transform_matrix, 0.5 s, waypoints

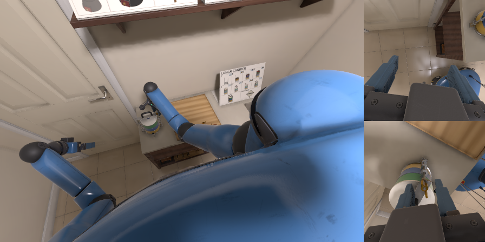R 603 -127 204, 0 0 -100, -91 -41 0, 40. L 549 323 278, 38 -20 -90, -48 -88 0, 94. Base. Camera 88 -33 935, 43 -24 -87, -49 -87 0
right matrix: 0.408 -0.913 0.001 0.603 -0.913 -0.408 0.000 -0.127 0.000 -0.001 -1.000 0.204; gripper: 0.040
left matrix: 0.792 -0.478 0.379 0.549 -0.432 -0.878 -0.205 0.323 0.430 -0.001 -0.903 0.278; gripper: 0.094
base: 0.000 0.000 0.000

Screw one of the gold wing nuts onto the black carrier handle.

right matrix: 0.994 -0.107 0.000 0.604 -0.107 -0.994 0.001 -0.126 0.000 -0.001 -1.000 0.203
